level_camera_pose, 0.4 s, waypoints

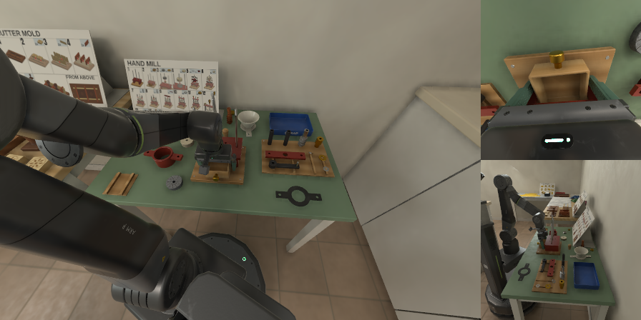R -85 486 370, 1 98 18, -100 0 8, 110. Base. Head -61 50. Camera 525, 0 77 64, 100 0 0
R479621343501598518400500508110 B500500500 E500500

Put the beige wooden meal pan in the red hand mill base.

R478621334503595531400500508110
